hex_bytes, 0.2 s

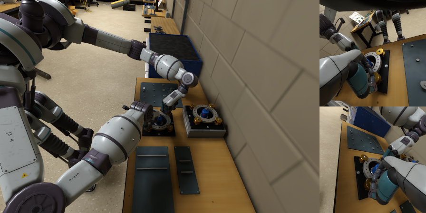R 2 703 607, -2 100 -1, 55 2 83, 0, tips 24 43 133, 27 70 135, 9 56 79. L 114 702 735, 1 100 -1, 81 0 59, 0, tips 24 -42 134, 27 -69 135, 8 -56 79. Base. Camera 1554, 6 66 75, 100 -8 0

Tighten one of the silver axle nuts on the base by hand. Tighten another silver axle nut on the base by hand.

7FB7F47F57F7808B9DFFF80080080080080080080080080080E7F580C7F37EEB93FFA800800800800800800800800800800800800
